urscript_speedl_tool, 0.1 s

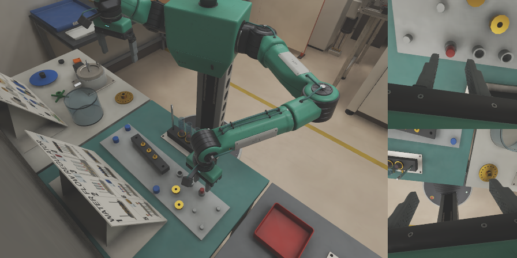R -240 467 741, 0 100 0, -91 0 42, 110. L 43 751 416, 0 100 0, -72 0 70, 42. Camera 826, 2 75 66, 100 -2 0

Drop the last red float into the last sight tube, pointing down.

speedl(in_tool([0.000, 0.000, 0.000, 0.00, 0.00, 0.00]), a=5) # right
rq_move(0) # right
speedl(in_tool([0.006, -0.002, 0.017, 0.00, 0.00, 0.00]), a=5) # left
rq_move(159) # left
